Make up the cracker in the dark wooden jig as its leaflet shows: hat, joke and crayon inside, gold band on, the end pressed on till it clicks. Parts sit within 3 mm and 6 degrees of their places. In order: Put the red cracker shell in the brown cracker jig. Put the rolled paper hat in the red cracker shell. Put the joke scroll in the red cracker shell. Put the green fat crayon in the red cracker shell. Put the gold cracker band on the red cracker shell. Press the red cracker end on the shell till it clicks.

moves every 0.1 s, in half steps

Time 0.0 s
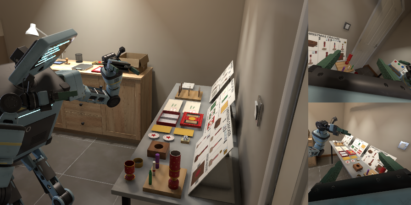C522 R419594489579507560557457430110e366656417 L468588556554506416419476446110e432654635

hold
R500494500 L500494500
R498482500e495478495 L498482502e500484500
R498466502e490460492 L498466502e498470498
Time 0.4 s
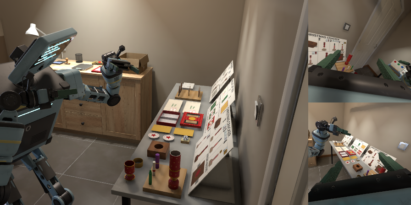C522 R419591489579507560557457430110e366654417 L468584556554506416419476446110e433652635

R498452502498500498500e489448494 L498452502498500498500e500458498
R498446502e493440494 L498444500e502448502
R498448502e493444496 L500448502e501446504
R500456502e488452497 L500456502e498456502
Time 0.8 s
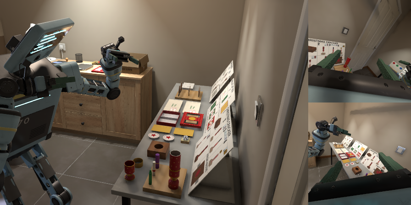C522 R418580489580507560557456430110e364641415 L468573557554505416419476446110e433642635

R500460500e486456499 L498460500e496460499
R500458500e484456501 L498460500e496460499
R500460498e482458500 L500462500e494462499
R500464498e477460501 L502464500e494462499
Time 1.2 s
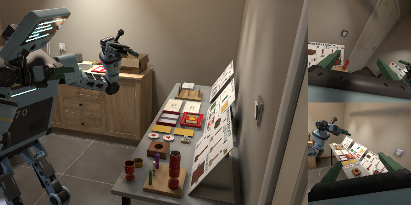C522 R418571489580507560557456430110e361632415 L467564557554505416419476446110e432633635

R502472498e473466502 L502472498e491468496
R505486497502500502500e469478504 L505486497502500502500e487482493
R505502497 L505502497
hold
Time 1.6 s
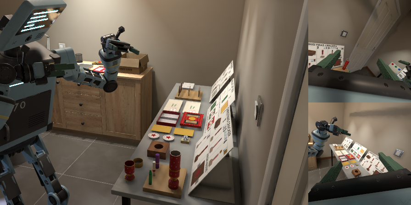C522 R419569489579508560557458430110e355627416 L468562556554506416419476446110e430629634

hold
L500494502
hold
L501502496502500500496
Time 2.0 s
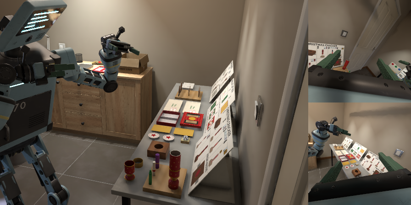C522 R419569489579507560557457430110e355627416 L468562556554506416419476446110e430629634

R500498500 L507512485504500501500
L518528473506500501500
L530546455512502503500
L539560441516502503495
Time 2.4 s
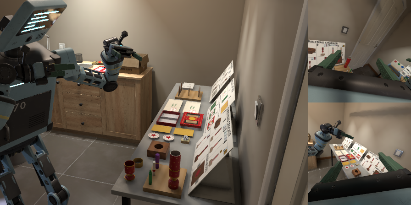C522 R419569489579507560557457430110e356627416 L474570548553513416419478445101e430628634

L542566435518502504500
L543570433518502504500
L542568435517502506500
L543570433517502506494
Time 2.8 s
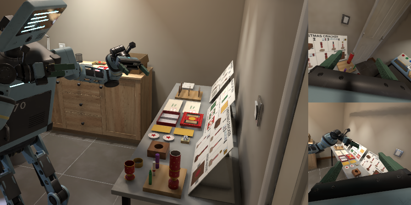C522 R419569489579507560557457430110e356627416 L483585534551526418419482444095e434621634

L543570433518504504500e538498457
L543570432518504504500
L543570432518502504500
L543570432518502504494
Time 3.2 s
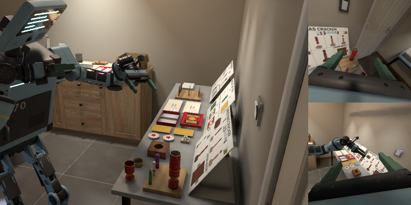C522 R419569489579507560557457430110e356627416 L493601519549539422418488443089e442623623

L543568433517502506500
L543568433517502506500
L543570433518504504500
L543570433518504504495
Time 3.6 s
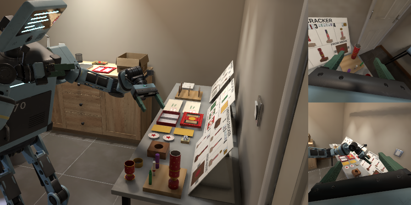C522 R419569489579507560557457430110e356627416 L503616505545551426418492444084e448628606

L543568433518502504500
L543568432518502504500
L543568432518502504500
L540568435518502504496
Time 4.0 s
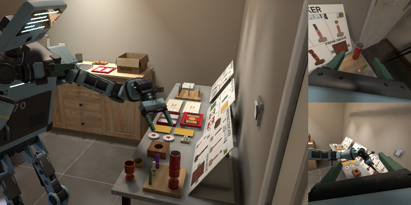C522 R419568489579507560557457430110e356627416 L513631490542561433417497445080e452628589

L540566437518502504500
L536556444516502503500
L527538461510500502500
L515522477506500501500
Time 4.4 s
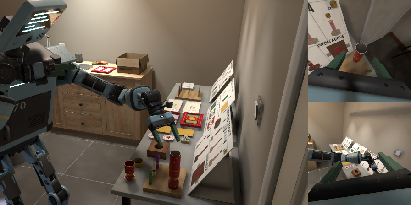C522 R419569489579507560557457430110e356627416 L520642480540569439416500445080e453626573

L506510489
hold
hold
hold
L503508495
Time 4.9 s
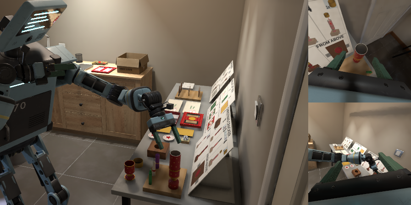C522 R419568489579507560557457430110e356627416 L520643479540569440416500445080e453625571

L506520489500500500493
L511538478
L515552470498500500491
L517558467
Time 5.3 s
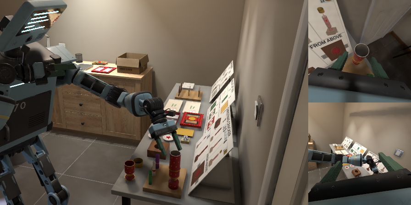C522 R419569489579507560557457430110e356627416 L523651475539569439416500446067e452626565

L517554469
L511540476
L507524485498500498471
L504510493
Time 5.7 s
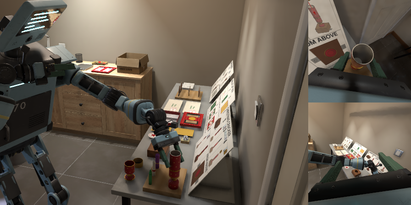C522 R419568489579507560557457430110e356627416 L526660469540568439416500446054e450626558

hold
L500498500
hold
L502500500500500500494
hold
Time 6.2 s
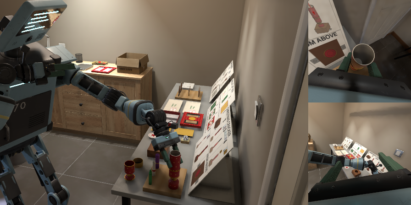C522 R419568489579507560557457430110e356627416 L526660469540568439416500446044e449626557

L500498500
hold
L500498500
L500486500
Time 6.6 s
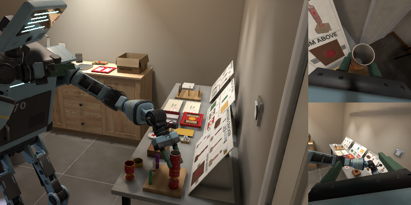C522 R419568489579507560557457430110e356627416 L526660469540568439416500446044e449626557

L500470502
L497460514500498500500
L493460531498496500500
L489470559497492497500
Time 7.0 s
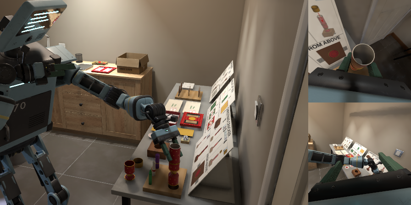C522 R419568489579507560557457430110e356627416 L525652472541568439417500444044e451625563

L484484583497490497500
L481488596495488497500
L479488600495488497500e484532605
L478488602495488497500
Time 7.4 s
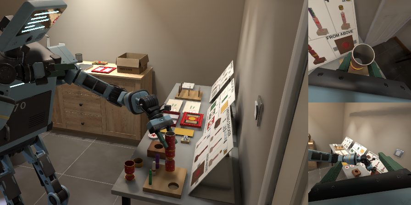C522 R419568489579507560557457430110e356627416 L521649492548564441422501437044e450632585

L478488602495486495500
L479490600495486495500
L480490602495484495500
L480490602493484494500
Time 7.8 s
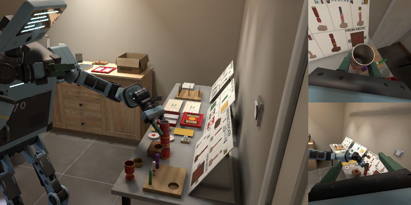C522 R419568489579507560557457430110e356627416 L516646514557560444430501429044e444634607

L480492602493484494500
L479494600495484495500
L480494592495484495500
L486496566495488497500
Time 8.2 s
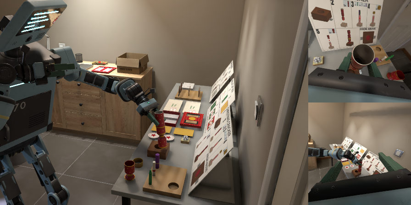C522 R419568489579507560557457430110e356627416 L511645536566555449439500421044e434630628

L491498543497492497500
L496500520
hold
hold
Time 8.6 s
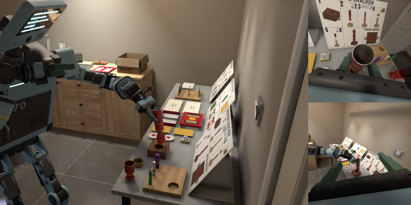C522 R419568489579507560557457430110e356627416 L509644541568553450441500419044e431627633

L493512505
L484522507
L487522505498500498500
L493516503
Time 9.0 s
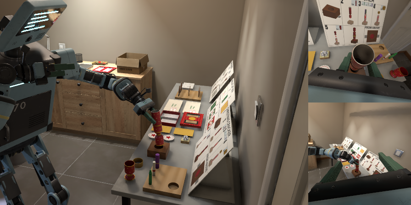C522 R419568489579507560557457430110e356627416 L507648542569552450441500419044e429628635

L498514502
L498514502
L495514503
L495512503502500502500e499496504
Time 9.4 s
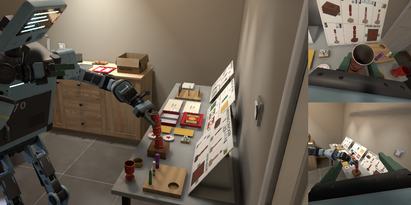C522 R419568489579507560557457430110e356627416 L507651543569552450441500419044e428629636

L505510497506500509500e514492491
L515508489511500515500e530496474
L522508484514500519500
L522510484514500519500
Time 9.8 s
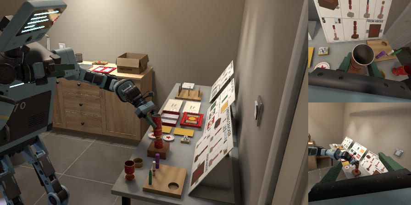C522 R419569489579507560557457430110e356627416 L509653541563562454442499419044e433629631

L515514487510500512500
L506524493
L502524498
L500520500
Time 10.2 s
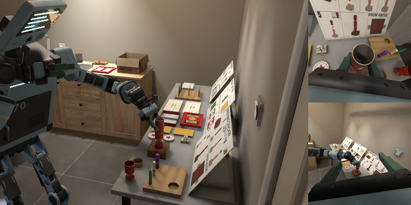C522 R419568489579507560557457430110e356627416 L511657539560568457442500419044e436631626

L500514500
L500510500
hold
L500502500
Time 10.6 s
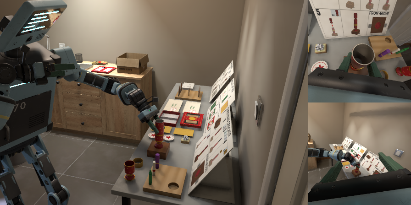C522 R419568489579507560557457430110e356627416 L511659539560568457442500419044e435632626

L500500500
hold
L500500500500500500529
hold
hold
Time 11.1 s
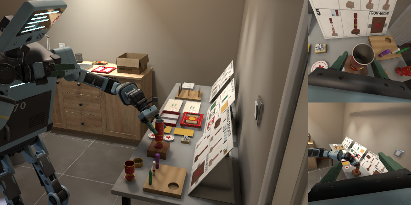C522 R419568489579507560557457430110e356627416 L511660539560568457442500419073e435632626

hold
L500498500
L493490505
L483476513
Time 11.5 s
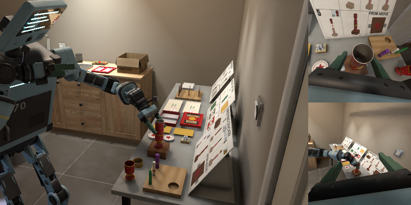C522 R419569489579507560557457430110e356627416 L510658540560568457442500419073e435631627

L471456522
L460438526500502500493
L458434507500508500500
L464440478500516502487
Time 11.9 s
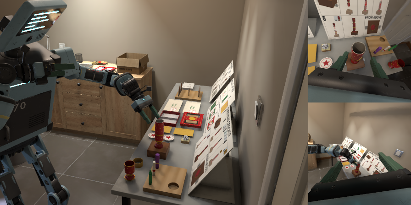C522 R419568489579507560557457430110e356627416 L502645543558567454438500421060e433623634

L480454441500524502500
L492476412502528500492
L502502402502526500500
L508528408500520500500
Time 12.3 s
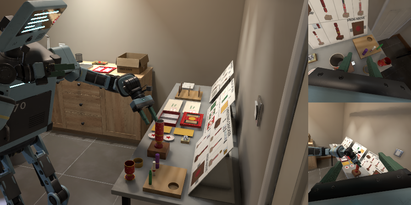C522 R419569489579507560557457430110e356627416 L501642524548568445425500434045e440627622

L511552421498512500500
L516568434
L516576442500500500500
L515570448
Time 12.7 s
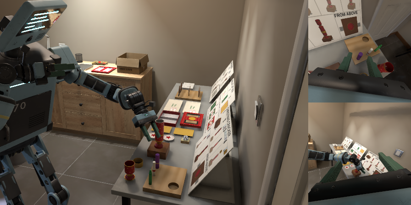C522 R419568489579507560557457430110e356627416 L504657510546568443422500437045e442637608

L512554462
L509534477
L504516493
hold
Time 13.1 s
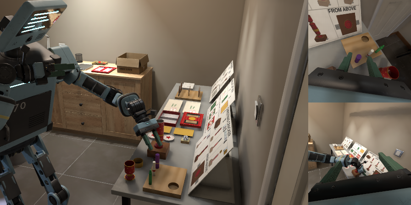C522 R419568489579507560557457430110e356627416 L506663505546568443423500437045e442640602

hold
L500500500
L500502498500500500496
L503508497
L506516493
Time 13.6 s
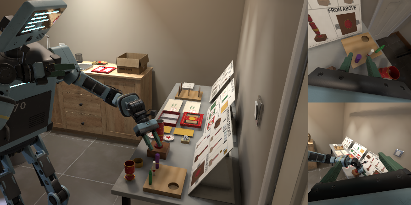C522 R419568489579507560557457430110e356627416 L506664505546568443423500437041e442641601

L509528488
L510536484
L509532486
L506522489500500500471
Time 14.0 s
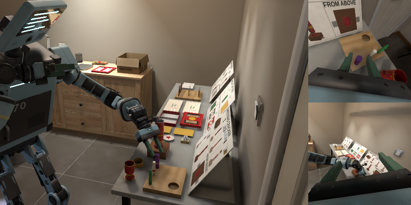C522 R419569489579507560557457430110e356627416 L508670502546568443423500437041e441643598

hold
hold
hold
hold
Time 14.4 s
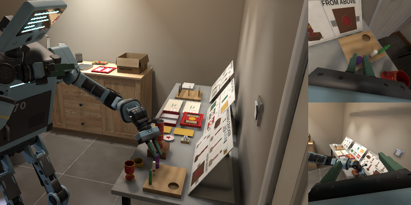C522 R419568489579507560557457430110e356627416 L508671501546568443423500437018e441643597

L500484500
L500466500
L501440504
L502424511
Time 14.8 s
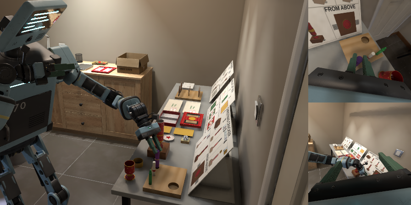C522 R419568489579507560557457430110e356627416 L508664502546568443423500437018e443641597

L502410521500498500500
L500404527
L502404531500498500500
L501404535500496500500
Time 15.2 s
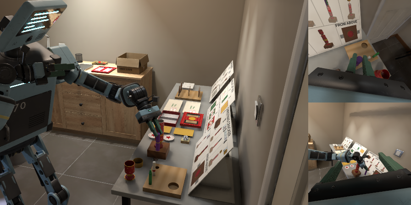C522 R419568489579507560557457430110e356627416 L508644507548568444424500435018e447633601

L503410544500492500500
L506420557502490500500
L509434573502486500500
L510448588500482500500
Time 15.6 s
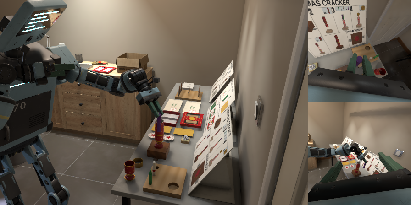C522 R419568489579507560557457430110e356627416 L509626520552568448429501430018e449625608

L511470594500480502500
L509486590500480502500e478472567
L510496570500484500500e478476555
L507498544500490500500
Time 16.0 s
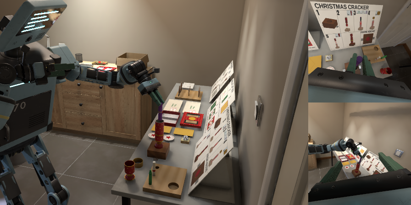C522 R419568489579507560557457430110e355627416 L511621538558568455440500420018e444619622

L504500521500494500500
hold
hold
L498512500
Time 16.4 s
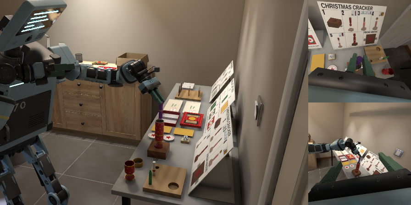C522 R419569489579507560557457430110e355627416 L512621541560568457442500419018e443619624

L500528500
L500546502
L502558502
L500566502
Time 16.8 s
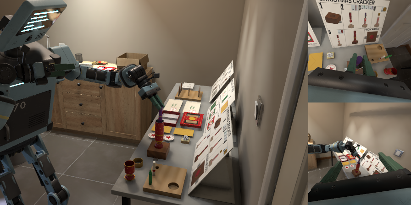C522 R419568489579507560557457430110e355627416 L512631541559568457442500419018e441621626

L500566502
L500552502
L500536500
L500518500
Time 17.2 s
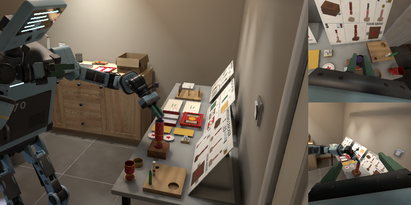C522 R419568489579507560557457430110e355627416 L512642542559568457441500419018e438625628

L500508500500500500532
L500500500
L500498500
hold
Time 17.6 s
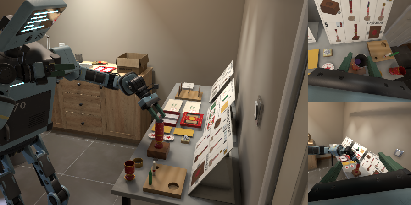C522 R419568489579507560557457430110e355627416 L512643542559568457441500419050e438625628

hold
hold
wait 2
L499492494
L498486481500502500500
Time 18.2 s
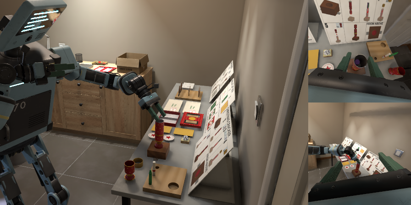C522 R419568489579507560557457430110e355627416 L512641541559568457441500419050e438625627

L493490456500508500500
L488500430500512500493
L485516415500514500500
L482530410500516500500
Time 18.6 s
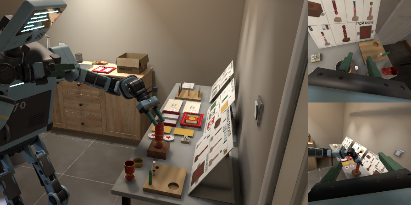C522 R419568489579507560557457430110e355627416 L509643525555568451434500425043e442630617

L482542412500516500500
L482548414500516500496
L482552414500516500500
L481550416500516498500
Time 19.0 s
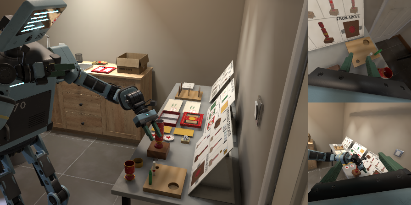C522 R419568489579507560557457430110e355627416 L505654506549568445425500433039e444637603

L482548421500514498500
L483544427500514500500
L487534446500510500500
L491522465498506500500
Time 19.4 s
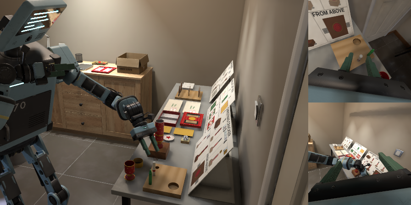C522 R419568489579507560557457430110e355627416 L502662492544568441420501440039e443641592

L495508485
hold
hold
L503508497500500500496
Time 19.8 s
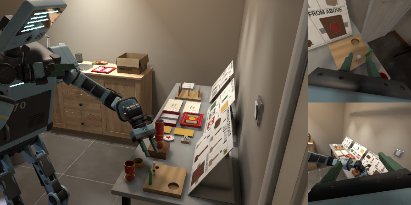C522 R419568489579507560557457430110e355627416 L502663491544568441419500441039e443642590

L506518493
L507530487
L510536484
L509532486
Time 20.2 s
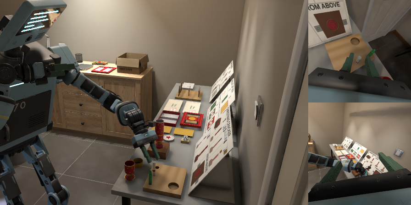C522 R419569489579507560557457430110e355627416 L504670488544568441419500441035e442643587

L506520491500500500473
L503508497
L500498498
hold
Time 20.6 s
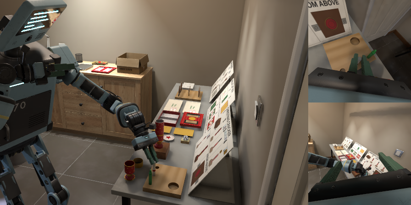C522 R419568489579507560557457430110e355627416 L504671487544568441419500441012e442644586

hold
hold
L500484500
L501466504
L504444517500498500500
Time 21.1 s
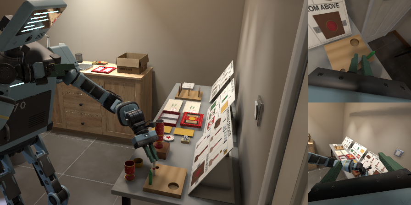C522 R419568489579507560557457430110e355627416 L504667487544568441419500441012e443643586

L507430534502494500500
L510424551502490500500
L511424564500488500500
L513424572500488502500
